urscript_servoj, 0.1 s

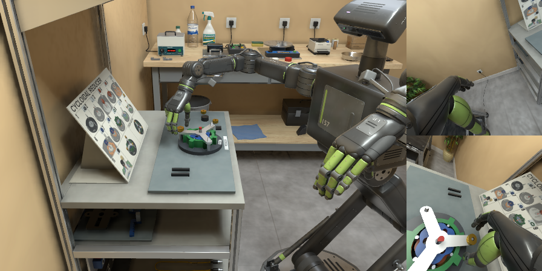R joints 91 76 -89 97 101 -57 -17, 491 -367 85, -1 0 -100, 82 58 -1, 60, tips 15 9 124, 23 84 126, 6 84 126, -10 41 65, -22 40 58. L joints 118 80 -74 129 -87 97 -130, 350 305 261, -1 0 -100, -100 -1 1, 96, tips 15 12 123, 21 -106 124, 4 -106 125, -13 -107 122, -28 -104 102. Torso joints 359. Base. Camera 781 691 618, -30 -83 -46, -94 34 1
servoj([1.5964, 1.3280, -1.5548, 1.6864, 1.7629, -1.0022, -0.3037]) # right
rq_move(95) # right
set_thumb([0.015, 0.009, 0.124]) # right
set_index([0.023, 0.084, 0.126]) # right
set_middle([0.006, 0.084, 0.126]) # right
set_ring([-0.010, 0.041, 0.065]) # right
set_little([-0.022, 0.040, 0.058]) # right
servoj([2.0520, 1.3944, -1.2857, 2.2582, -1.5133, 1.6903, -2.2695]) # left
rq_move(0) # left
set_thumb([0.015, 0.012, 0.123]) # left
set_index([0.021, -0.106, 0.124]) # left
set_middle([0.004, -0.106, 0.125]) # left
set_ring([-0.013, -0.107, 0.122]) # left
set_little([-0.028, -0.104, 0.102]) # left
set_torso([0.359])
set_base([0.000, 0.000, 0.0000])

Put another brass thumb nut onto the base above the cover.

rq_move(101) # right
set_thumb([0.015, 0.011, 0.124]) # right
set_index([0.023, 0.083, 0.126]) # right
set_middle([0.006, 0.082, 0.126]) # right
set_little([-0.021, 0.039, 0.060]) # right
set_base([0.000, 0.000, -0.0002])
